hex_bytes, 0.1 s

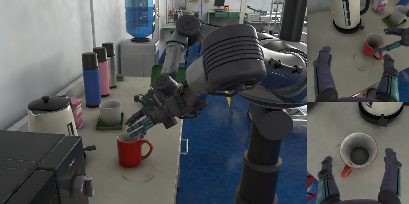R -57 398 791, -57 75 -33, -49 0 87, 83, tips 0 -50 96, 8 49 97, -8 50 97. L -28 324 667, -67 61 43, 54 0 84, 83, tips 0 50 96, 8 -49 97, -8 -49 97. Camera 515, 0 36 93, 100 0 0

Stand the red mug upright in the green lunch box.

7F37FB889800800800000800800800800800800800800800800800800800800800000800800800800800800800800800
